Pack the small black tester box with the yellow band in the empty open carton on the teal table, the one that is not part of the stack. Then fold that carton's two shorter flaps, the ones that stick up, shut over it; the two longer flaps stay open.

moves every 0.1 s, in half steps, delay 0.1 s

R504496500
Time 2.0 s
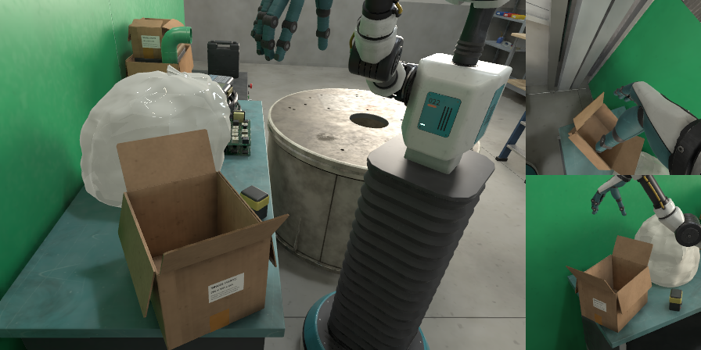C532 R515525384500600500432500426096t515488623i521606624m504606625r487607622l472604602e562537440

R498502504498500504500
R490512509497502507500
R476532520495504513500
R464550533494506519500
R460566548492506523500
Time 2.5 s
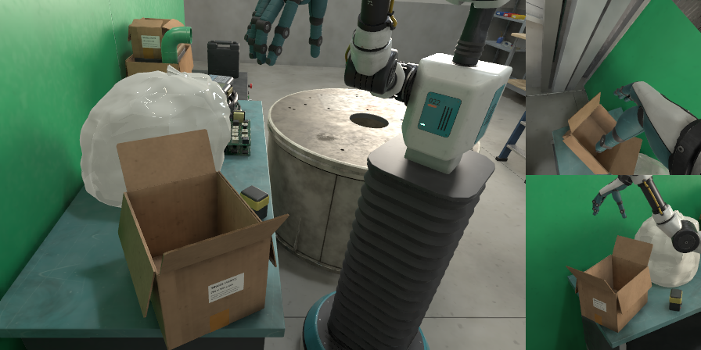C532 R511529387494600497431494428096t515488623i521606624m504606625r487607622l472604602e561544438

R463574562492508525500
R472578577492508525500
R479580586492508523500
R487582592493508521500
R491580592494506519500
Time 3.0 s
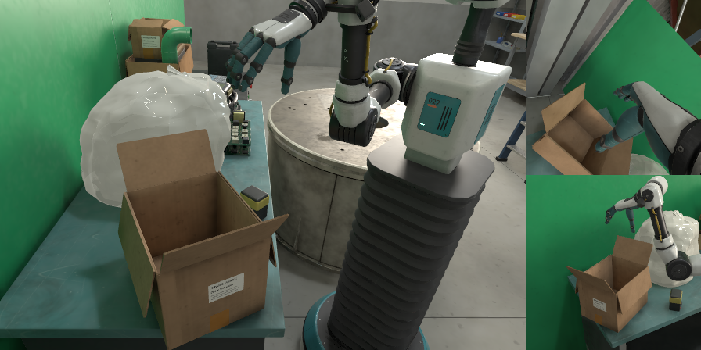C532 R501548404474596490430474433096t515488623i521606624m504606625r487607622l472604602e557576437

R497580594497506516500
R501580596498508514500
R504580597501508513500
R507580596502508512500
R508578593504506510500
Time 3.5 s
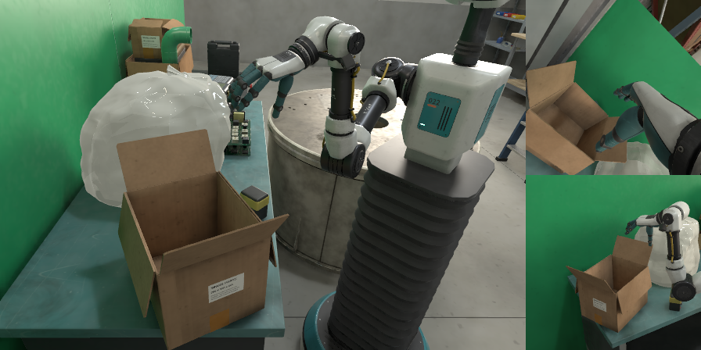C532 R500568427460591489431463439096t515488623i521606624m504606625r487607622l472604602e558604446

R511580592506506507500
R513584588509506504500
R514586584512508503500
R511590576514508497500
R509594571519506491500
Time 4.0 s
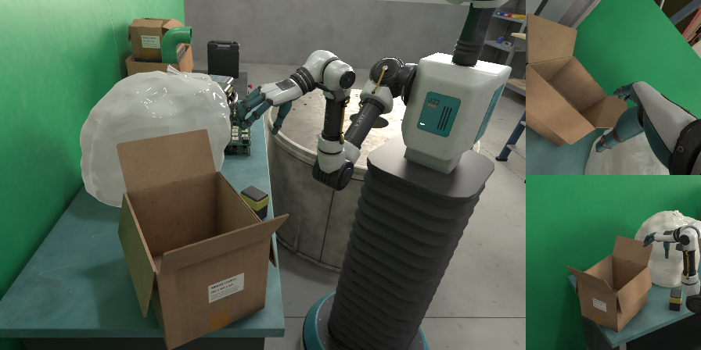C532 R502589449455589497429463440096t515488623i521606624m504606625r487607622l472604602e558627467

R503602560521504485500
R498608547523502482500
R495616537523500477500
R498614530521498476500
R500616530522496474500
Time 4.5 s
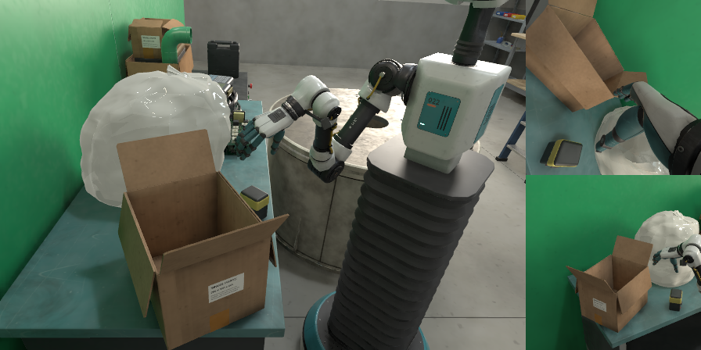C532 R501616463468594515424484437096t515488623i521606624m504606625r487607622l472604602e560641499

R502614531517494475500
R501608533515492474500
R501600533513490475500
R500578526509492480500
R499554517504494486500
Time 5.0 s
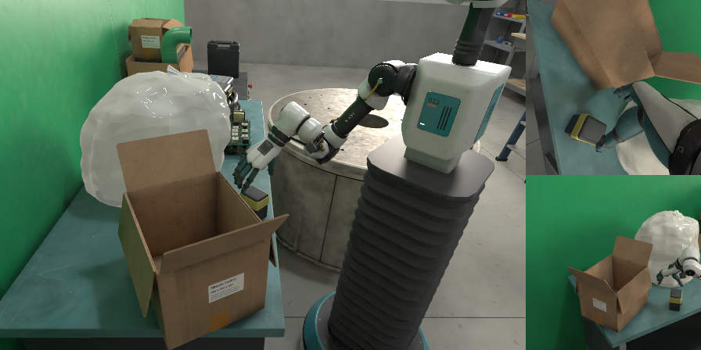C532 R502643472487595527428510432096t515488623i521606624m504606625r487607622l472604602e561639528

R501530507501496492500
hold
hold
R501496498
hold
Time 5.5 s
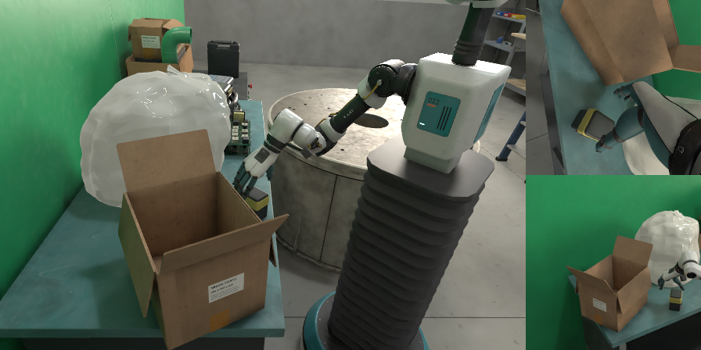C532 R502649474492596528430514430096t515488623i521606624m504606625r487607622l472604602e560636537

hold
hold
hold
R502496494
R503494493
hold
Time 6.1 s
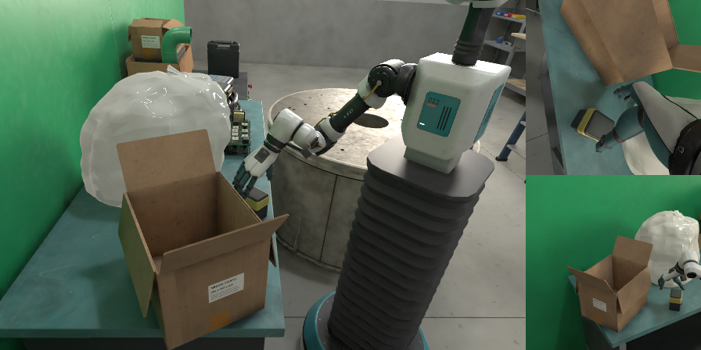C532 R502649474492596528430514430096t515488623i521606624m504606625r487607622l472604602e560636537

hold
hold
R501514507500498500500
R500532515501496498500
R501550524501494498500
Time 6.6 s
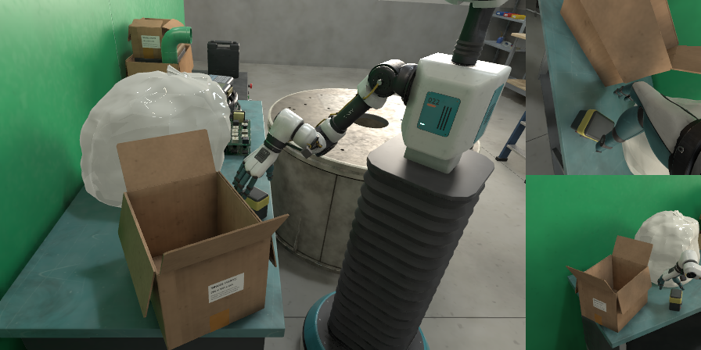C532 R502649474492596528430514430096t515488623i521606624m504606625r487607622l472604602e560636537

R501556529501494498500t500504501i500495501m500495500r500495500l500497502
R502554527501494498500
R501544522499494497500t500510501i500491501m500490500r500490500l500493504
R500530515t500514500i500487500m500488500r500488500l501491504
R501518509500496500500i500488500m500488500r500488500l501491504
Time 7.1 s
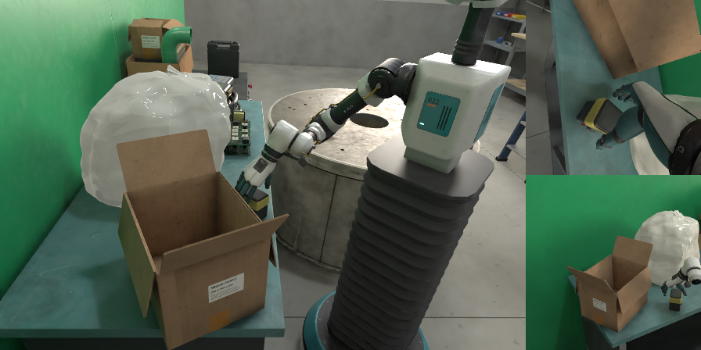C532 R502662480492596528434516427092t515493624i521599625m504600625r488601622l472601604e562629551

R501508503t500511500i500489500m500488500r500488500l500491503
Rt500514500i500489500m500488500r500488500l500488502
Rt500515500i500488500m500488500r500488500l500485501
Rt500501500i500501500m500495500l500491500
Rt500518498i500494499m500498499r500499500l500501500
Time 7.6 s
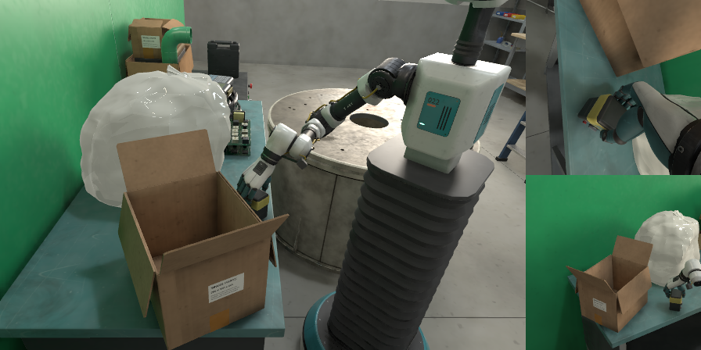C532 R501665482492596528435516425061t515508624i521584626m504584626r487582622l473582609e562626554

R502492496t501536493i500486498m500495498r500497499l500504500
R502480494503504503500t503549487i499478497m500490498r500495499
R503456488504508506500t502545488i499477497m500488498r501494499
R504426476504512510500t502545487i499473496m501484497l500498500
R504400465503512512500
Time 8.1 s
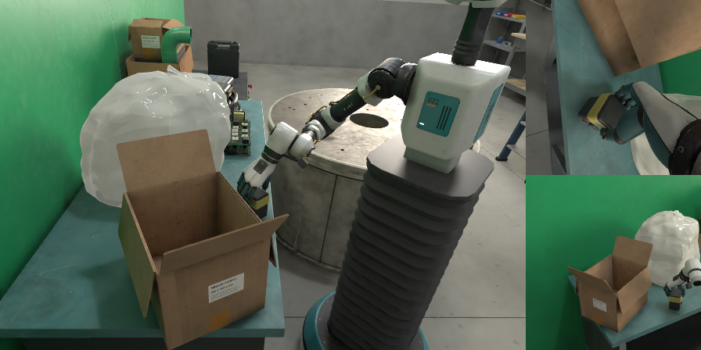C532 R502662482491595529433516427058t517512624i520586625m503585625r487583622l473583609e562628552

R506388455500512515500l500498500
R508386451496508516500i500473496
R509386447491506516500
R508388449488502519500
R508386449484500522500
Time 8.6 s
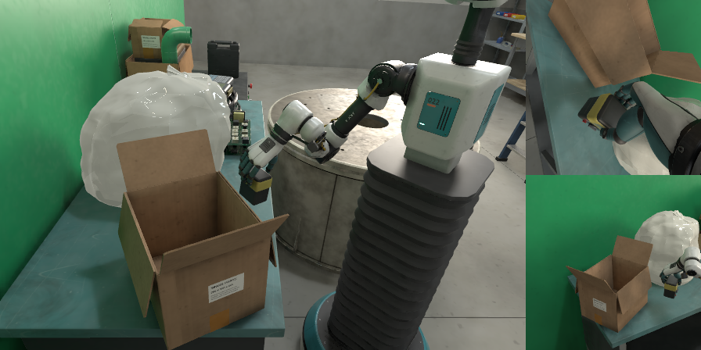C532 R502637472482594528426506433058t516511625i521585625m504584625r488583622l473580609e561640526

R508386451482498521500
R505388452480494522500
R494390452479490519500t501545486m500485497
R484394452480484517500
R466402447483482508500
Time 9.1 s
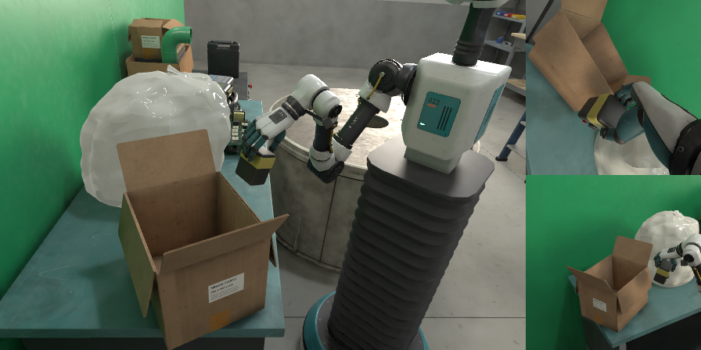C532 R502611460465593512429483432058t516511625i521585625m504584625r488583622l473580609e558639496

R450416440491478496500
R435434433497480486500
R430456434502484481500
R438472441503488482500
R458484456504492486500
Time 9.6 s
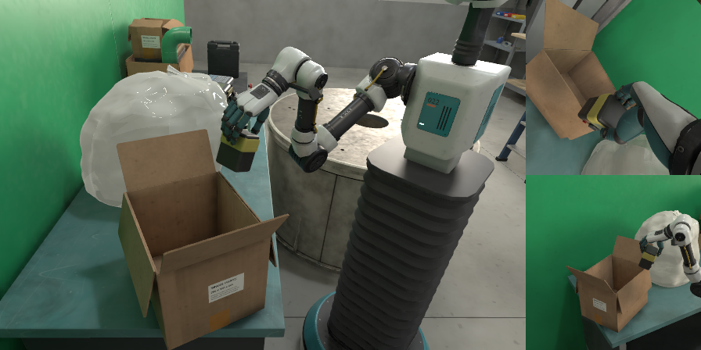C532 R489593445469595501439481423058t516512625i521585625m504584625r488583622l473580609e540623486

R478492475503496493500t500545486
R493496491
hold
hold
R504496500
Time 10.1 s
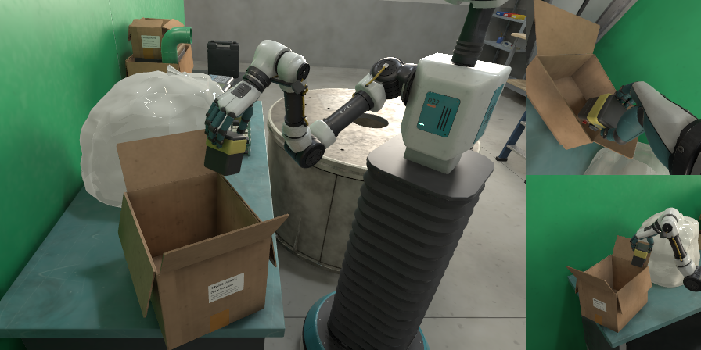C532 R482592439476597502441487420058t515512625i521585625m504585625r488583622l473580609e537616480

hold
hold
R506494501
hold
R506494502
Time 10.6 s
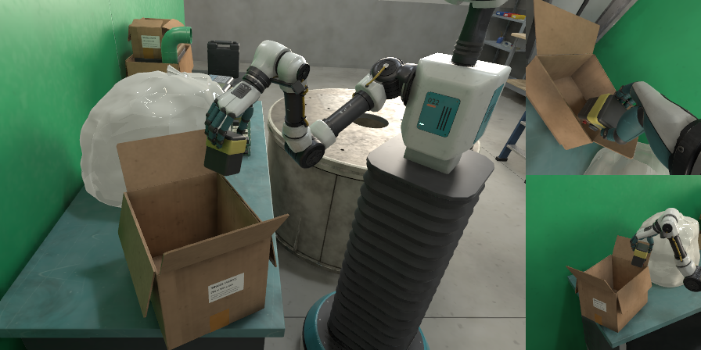C532 R483592439476597502441487420058t515512625i521585625m504585625r488583622l473580609e537616480

hold
hold
hold
R490496487503502497500
R474498474507502494500
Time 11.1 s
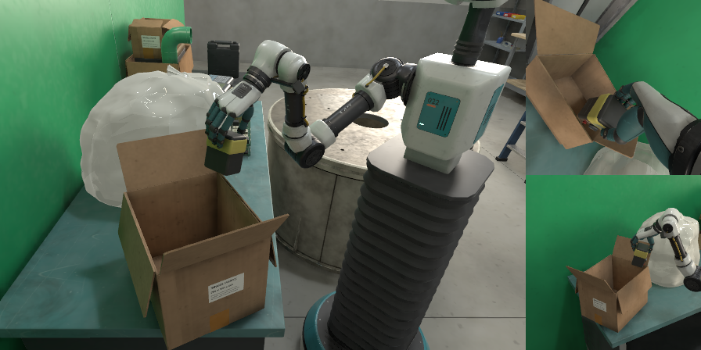C532 R483592439476597502441487420058t515511625i521585625m504584625r488583622l473580609e537616481

R453506452510504491500
R437518439513506490500
R434540431515506489500
R435562433518506488500
R446582442519504491500
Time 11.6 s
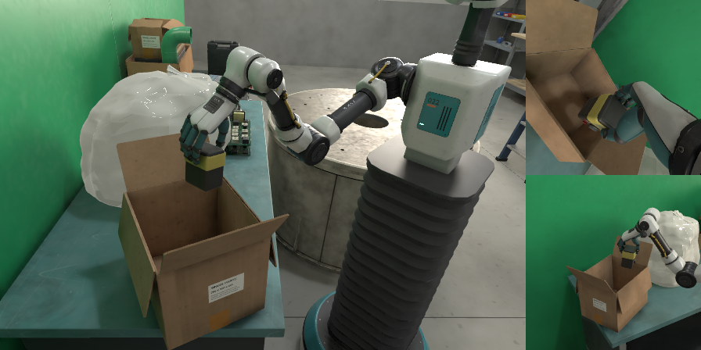C532 R469598426485598513437501422058t515512625i521585625m504585625r488583622l473580609e538607468

R453596452518504494500
R464606463515504495500
R469612471510504496500
R474616480508502497500
R477618488507500499500
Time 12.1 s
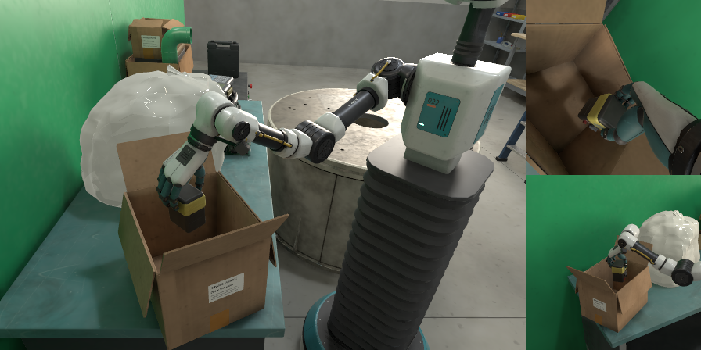C532 R458624417493596527435516425058t515512625i521585625m504585625r488584622l473580609e539601461

R479616498505500498500
R483612504501498498500
R487602510498498499500
R491586511496498500500
R495566511496498500500
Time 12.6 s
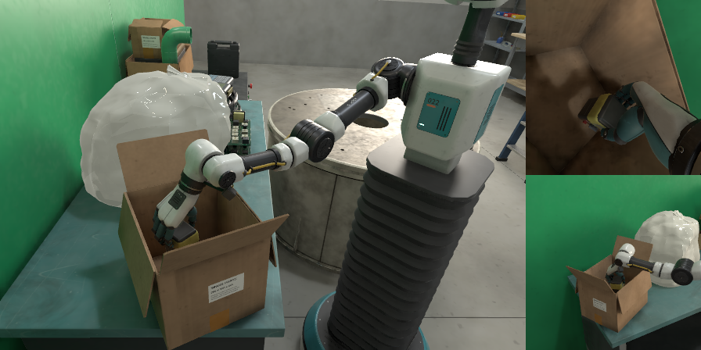C532 R453652417496596529437520425058t515512625i521585625m504585625r488584622l473580609e539600461

R499548508
R503528503497498501500
R504514502t501535492i500480498m501488498r500495500
R506506502t500512499i500493500m500496500r500498500
R507502503t500499500i500501500m500501500r500501500l500501500
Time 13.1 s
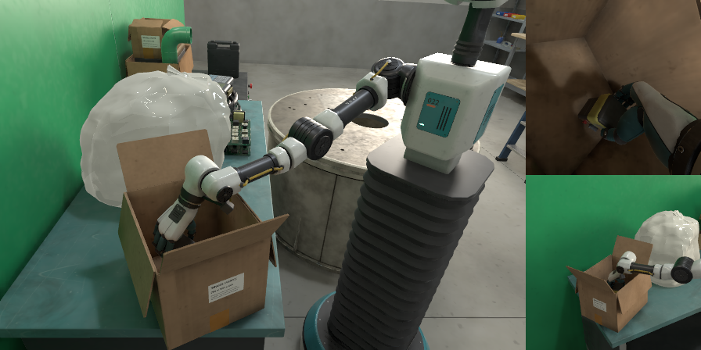C532 R452663418495596527438518424058t515511625i521585625m504585625r488584622l473580609e538599461

Rt500497500i500503500m500503500r500503500l500504500
R506496502t500496500i500505500m500505500r500505500
Rt500482498i500517499m500517499r500516500l500512498
Rt500476497i500518499m500519500r500520500l500516495
Rt500478496i500512499m500513500r500514500
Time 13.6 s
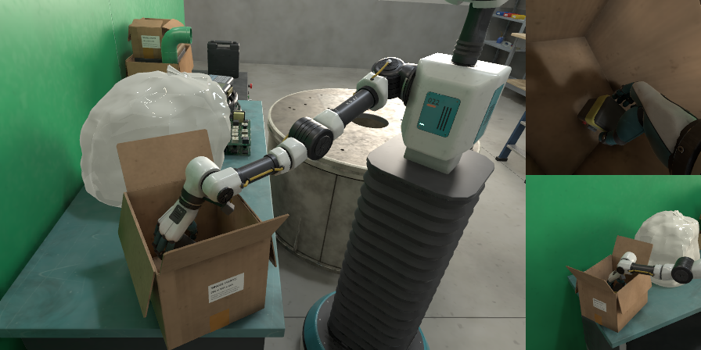C532 R452663418495596527438518424082t515499624i521597626m504596626r488595622l472589609e538599462

Rt500493499i500502500m500504500
Rt500503501
R507494505t500506502l500501500
hold
Rl500501500
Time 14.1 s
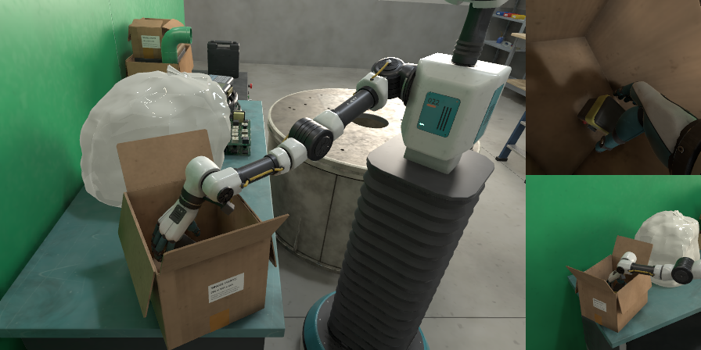C532 R453663418495596527438518424096t515489623i521604625m504604626r488605622l472600604e538599462

Rl500502499
hold
Rl500502499
R504490500498502499500
R504482500498504499500
R500466500496508500500
R500450500496514500500
R497430501494520499500
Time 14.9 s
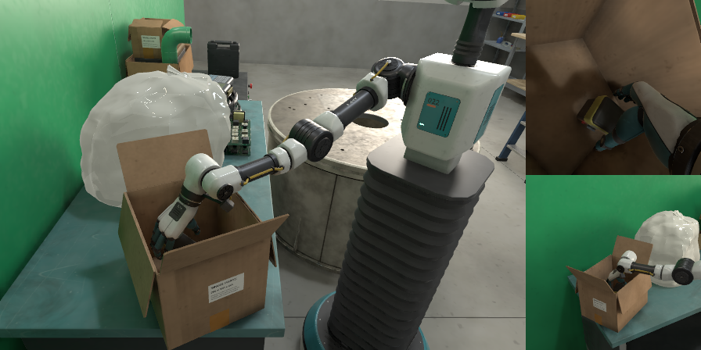C532 R452661418496597526436517425096t515489623i521604625m504604626r488605622l472603603e538601462

R499414502492524499500
R498396504489528500500
R501386507487532501500
R500376511484536502500t500502501i500499501m500498500r500498500l500499501
R502374516481536503500
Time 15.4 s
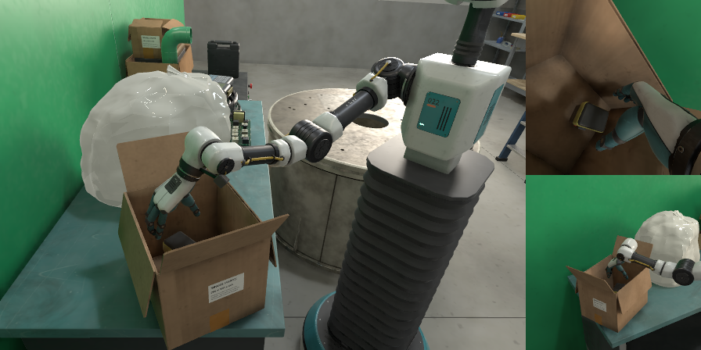C532 R451640418501598518422512439096t515489623i521604625m504604626r488605622l472603603e538602464

R500380520481536503500t500505501m500501500r500497500l500498501
R499386523483536504500t500512502i500498500m500499500
R496396529483536504500t500504501i500498500m500496500r500497500l500499501
R494402534481536503500t500501500
R494408539481536503500t500498499i500502499m500495500r500496500l500498501
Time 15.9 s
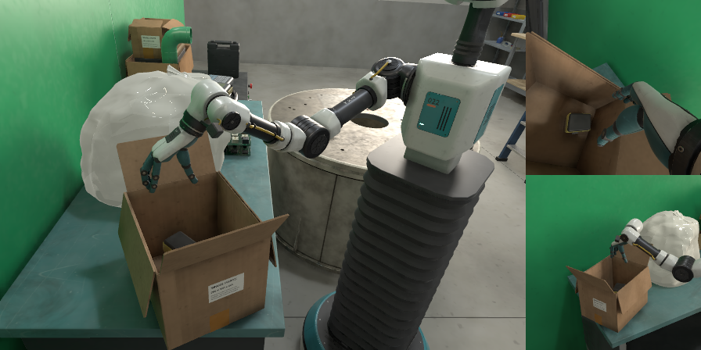C532 R450612422501600502406502465086t515498625i521597627m504602625r488601622l472601604e535599465

R493414543481534503500i500504498l500497501
R492424544481534503500m500496500r500496500l500497501
R489430547481536503500t500501499i500507498
R489444547482536501500t500504500i500509498m500496500r500497500l499500500
R487454551482536501500t500506501i500505499m500499500r500499500l499502499
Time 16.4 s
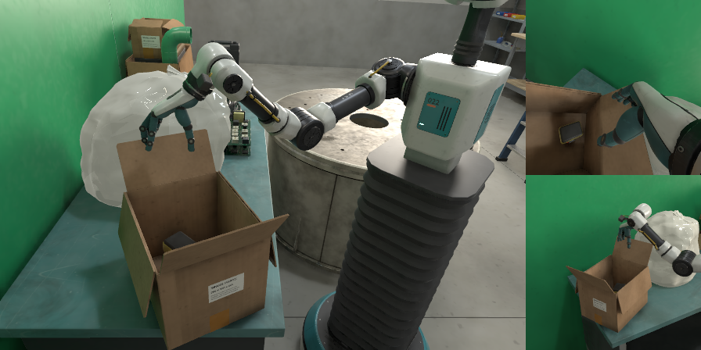C532 R447593432497599486400496495083t515497624i521596627m504596625r488596622l473593608e531594468

R484466552480536500500t500517501i500495501m500495500r500498500l499502499
R484482554481536498500t500503500i500492500m500497500r500497500l499501500
R484498552483536499500i500491499m500497500r500496500l499500500
R484510552483536499500t500502500i500500499m500497500
R487526547483536499500t500517499i500496501m500494500
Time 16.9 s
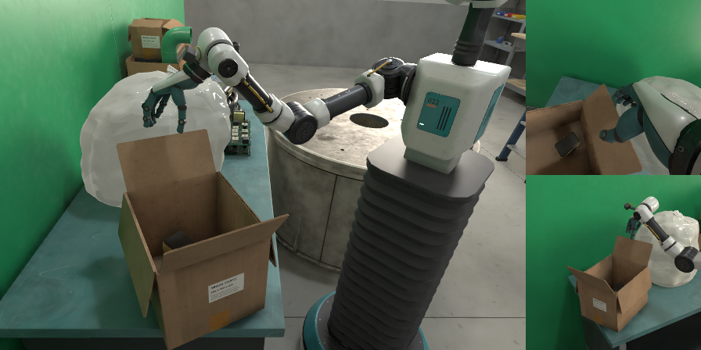C532 R443587444490596472403498526070t515506625i521592626m504591625r488592622l472592608e528594474

R489542541481536498500t500501500i500499500m500499500
R496560524482534501500t500505500i500492500m500498500
R507576503485528505500t500488500i500500499m500503500
R521562476491518507500t500491499
R533526458498508510500
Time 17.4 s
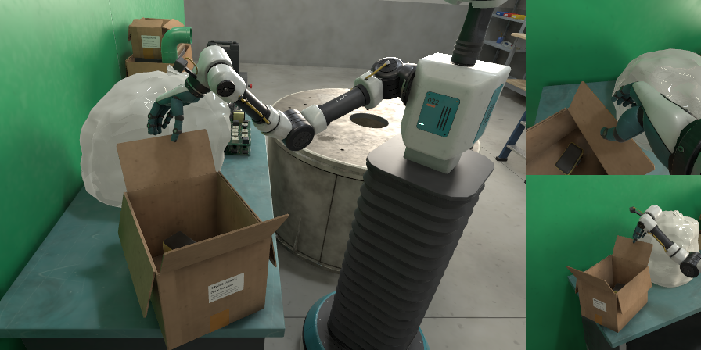C532 R440599452481591462415503552060t515512625i521587626m504588625r488591622l472592608e529604482

R539486443501502513500
R546470437505496515500t500499500
R549470430506492516500
R552476424508488517500
R554492419508484517500
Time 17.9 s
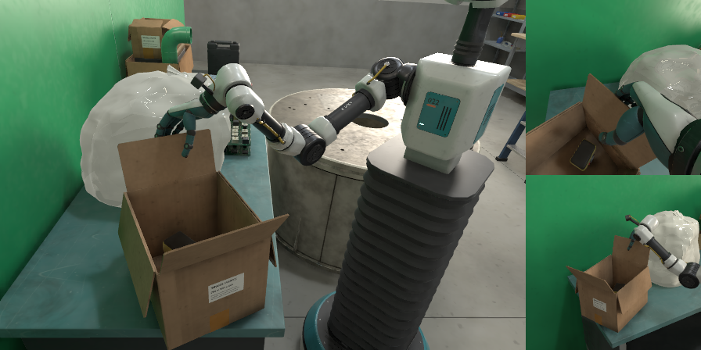C532 R448599438470588463416494553072t515503624i521591626m504590625r488591622l472592608e537611473

R554510419509480515500
R549530421508476512500
R541544428509474510500
R534560441509472508500
R526572450512470507500
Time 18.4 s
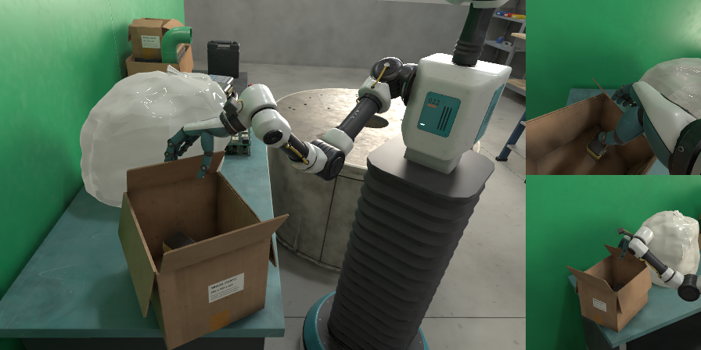C532 R459603419466587464409480538072t515503625i521591626m504590625r488591622l472592608e550617462

R516572463510472507500
R508566475509476504500
R504548486507482503500
R501532494506488502500
R501516498504492502500
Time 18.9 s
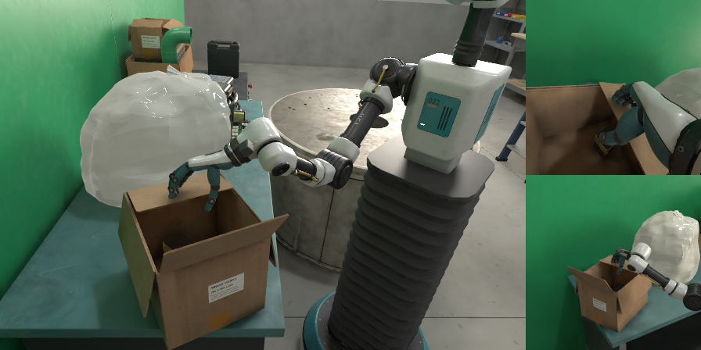C532 R463620411470589465405474515072t515503625i521591626m504590625r488591622l472592608e557625465

hold
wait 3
R503496499
R501496498r499500499
hold
hold
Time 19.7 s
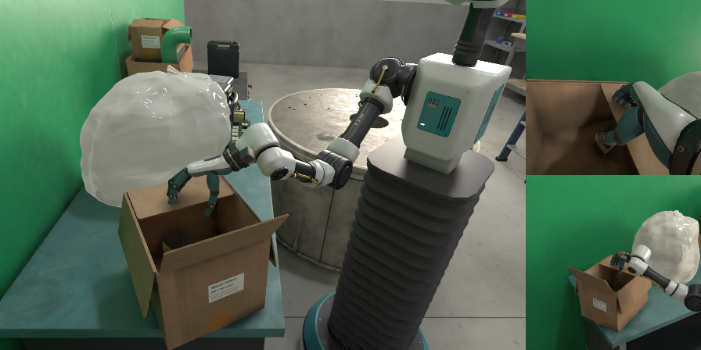C532 R462622410471589466404473512072t515503625i521591626m504590625r488590622l472592608e557625466

hold
R505490493500498500500i500501500r500500501
R507482483501494503500t500505500i500498500m500499500r500499501l500499500
R511470468503490503500t500511500i500495500m500497500
R514462456505486504500t500504500i500499500m500499500r500496500l500497501
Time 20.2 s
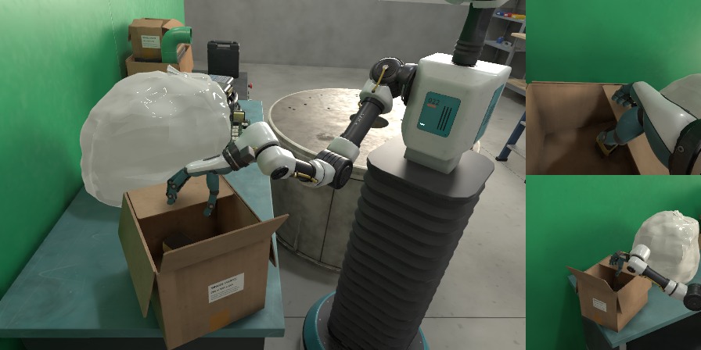C532 R463621408471589466404472509069t515505625i521590626m504590625r487590622l472591608e557625465

R517450444507480505500t501515499i500492500m500494499
R520444432508476506500t500503500i500498500m500498500r500493500l500494501
R523432421508472508500t501517498i500491500m500495500
R529428412509470508500t499502500i500493500m500491500r500491500l500490500
R531424407509468508500t499502500i500494500m500489500r500495500l500496500
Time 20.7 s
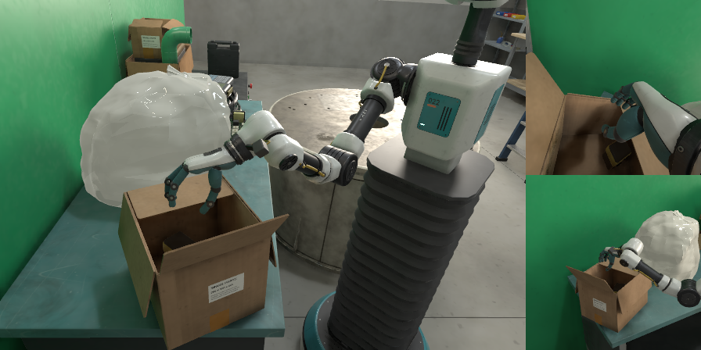C532 R467608392473590466406468489047t516521624i521582626m504584625r487583622l472585609e557616455

R534424404511466509500t499500501i500491500m500491500r500490500l500491500
R537428403511464509500i500494499m500490500r500489500l500490500
R541434402511462511500t500508500i500489500m500490500r500488500l500489500
R542444405511462511500t500511500i500488500m500488500r500488500l500489500
R547454405510462513500t501508498i500495499m500499499r500496500l500496500
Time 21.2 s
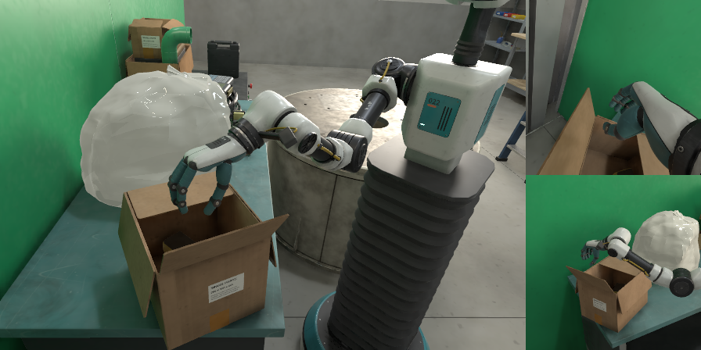C532 R475592368476592468416464459028t515525625i521569626m504567625r487568622l472570609e557598443

R547470409511462511500t502521493i500489496m500495498r500495500l500494500
R550488413511462511500t500503500i500495500m500495500r500494500l500494500
R549510421509462510500t499498502i500499501m500497501
R550530428509460510500t499493504i500501502m500497501r500494500l501494500
R545556441511460511500t500500501i500496500m500496500r500494500l501494500
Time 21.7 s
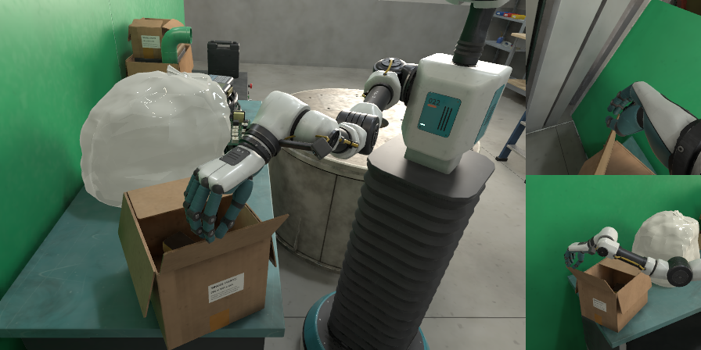C532 R486589347478592469438462431011t515534624i521560625m504561625r487558622l472561610e559582437

R538572455511462511500t500504500i500496500m500495500r500494500l500494500
R524586484512466512500t500506500i500495500m500495500l500495500
R505582513512470512500t500505500i500496500m500495500
R486544538509480510500t500505500i500495500m500495500
R474498550503490508500t500505500i500496500m500498500
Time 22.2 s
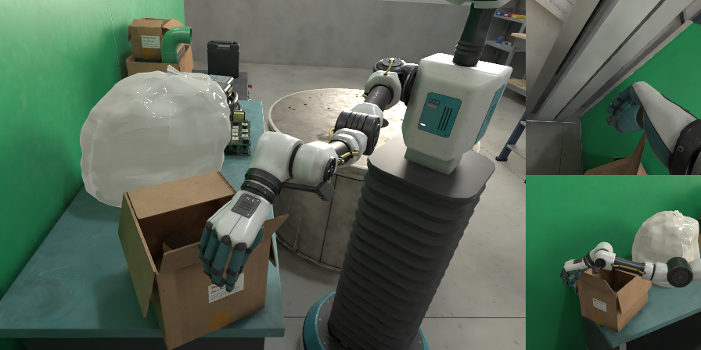C532 R491607342478593472464466413000t515539625i521554625m504554625r487552622l472553610e560582436

R469464557499500506500t501513495i500493497m500497498
R472456562498504504500t503527487i499485493m500493496
R473454569496506505500t506539477i498478489m501489495l500498499
R473458580496506505500t506537477i498477489m501489495
R471474588494508504500i498477488
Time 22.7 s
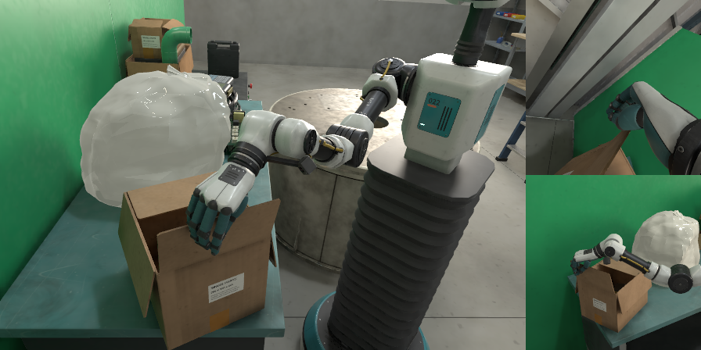C532 R483599356473592471466462414000t515548622i521553626m505550624r487551622l473552609e556593442

R471490594494512504500
R473510595494512504500
R477522590494512504500i497476488
R484540584493512501500
R491554579493514501500
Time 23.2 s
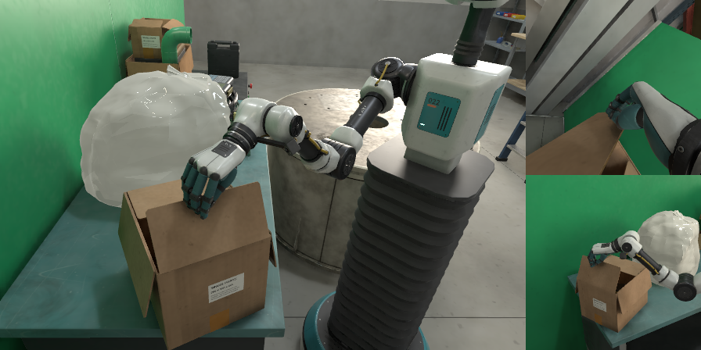C532 R476601379467589469459456420000t515549622i522553626m505550625r487552622l473551609e553609452

R499566569492514503500
R508570558494512504500
R514568543495510502500
R516554529495508502500t505530481i497477489
R515538517t505529482i497478489m499491495
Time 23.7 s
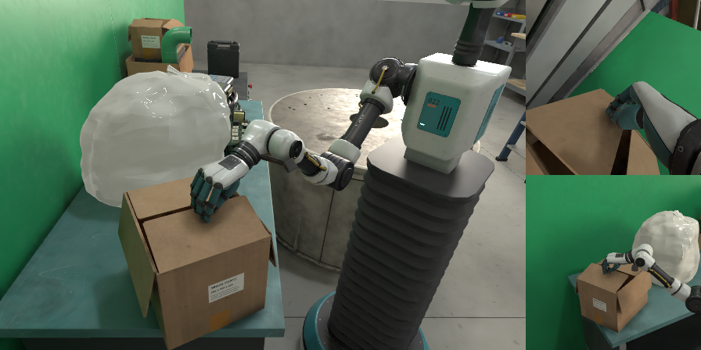C532 R476617393462586467452451427000t515549622i522553626m505550625r487552622l473551609e558627466

R511524509497504501500t504525486i497481491m499492496
hold
Rt505523488i497483492l500501500
Rt504517491i496487494m501494497
Rt504517491
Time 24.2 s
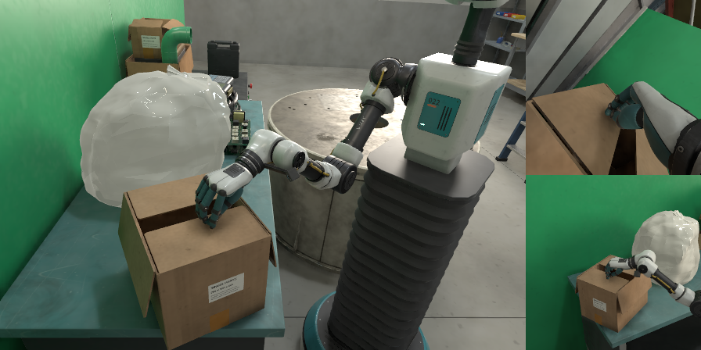C532 R477621395461586466451450429000t514552621i522550625m503550625r487552622l473551609e562632470

Rt505518491i498486494m502493497
Rt506520489i498485493m502492496
hold
R506492502t505518490i498486493m501492496
R507482503t504518490i496488494
R513462510t504514492i497490495m501494497r500501500l500501500
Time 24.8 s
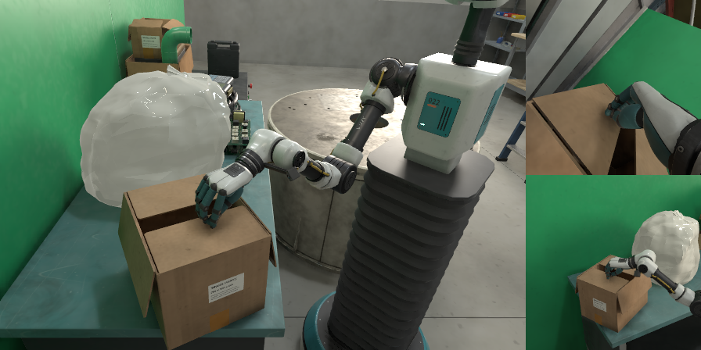C532 R477621395461586466451450429000t513553621i522549625m503551625r487552622l473552609e562632470

R520436519497502501500t503500499i499499499m501501499r500505500l499506501
R528414527497504503500t502483503i500509500m501508500r501508499l499510501
R532402531494506504500t501466504i500526502m500519501r500518500l499520501
R531410529t502478505i499513501m500510501r500509500l500508500
R525430524497504503500t501472504i500519501m501515501r500514500l500511500
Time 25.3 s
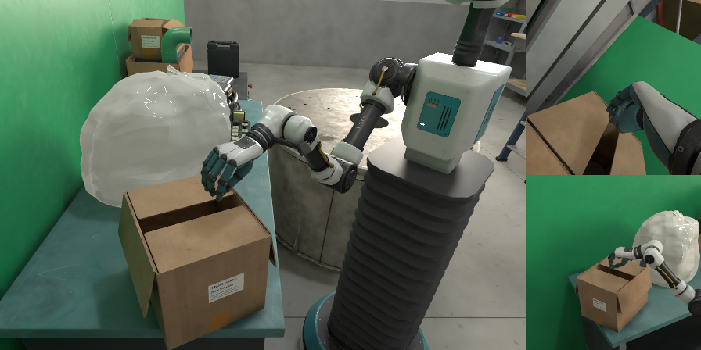C532 R482604401458584465450446432011t514536623i522563626m503562625r487564622l472567610e562630467

R515456515t500476500i499520499m501521500r500522500l500520499
Rt500467500i500532500m501529501r501526501l497529496
Rt501470499i499531499m500534500r500532500l499525494
Rt500479498m500524499r500522499l502515494
Rt500490498i500509498l503508497
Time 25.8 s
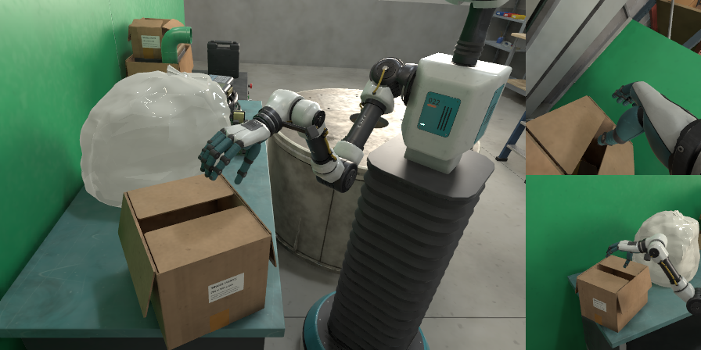C532 R484597403457583465450446433090t515494625i521601625m504598627r488599623l470597606e561628465

Rm500504499
Rl500503499
Rl499502499
hold
hold
